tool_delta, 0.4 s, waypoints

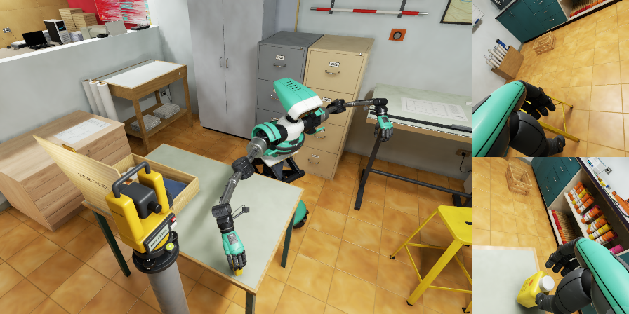R -2 972 612, 4 100 -7, 43 -8 -90, 42, tips 15 18 125, 21 75 126, 4 75 125, -13 75 122, -28 78 109. L 880 858 1364, 0 100 -3, -14 3 99, 41, tips 15 -19 124, 21 -74 125, 4 -75 125, -12 -75 122, -28 -78 109. Base. Camera 1862, -1 59 81, 100 1 0

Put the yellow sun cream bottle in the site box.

R499499502500500500491t500505500i500495500m500495500r500495500l500495500 L500500500500500500499t500501500i500500500m500500500r500499500l500500500 B500500500
